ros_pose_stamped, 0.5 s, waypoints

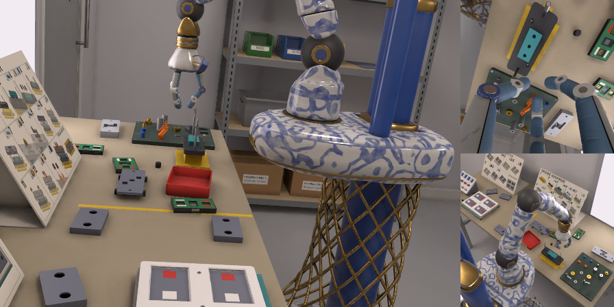R 396 -117 143, -1 1 -100, 99 -11 -1, 27, tips 0 -21 147, 19 10 147, -19 11 147. Base. Camera 570 1261 426, -22 -93 -29, -97 20 12
pose: {position: {x: 0.3956, y: -0.1166, z: 0.1430}, orientation: {x: -0.744, y: -0.668, z: 0.000, w: 0.006}}
gripper: {position: 0.0267}
thumb: {thumb_x: 0.0000, thumb_y: -0.0206, thumb_z: 0.1469}
index: {index_x: 0.0185, index_y: 0.0103, index_z: 0.1466}
middle: {middle_x: -0.0195, middle_y: 0.0109, middle_z: 0.1472}
base: {forward: 0.0000, left: 0.0000, turn_left: 0.000}

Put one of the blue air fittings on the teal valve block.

pose: {position: {x: 0.4603, y: -0.2010, z: 0.1030}, orientation: {x: -0.741, y: -0.671, z: 0.003, w: 0.009}}
gripper: {position: 0.0206}
thumb: {thumb_x: 0.0000, thumb_y: -0.0184, thumb_z: 0.1469}
index: {index_x: 0.0158, index_y: 0.0090, index_z: 0.1466}
middle: {middle_x: -0.0167, middle_y: 0.0097, middle_z: 0.1470}
base: {forward: 0.0004, left: 0.0000, turn_left: 0.000}
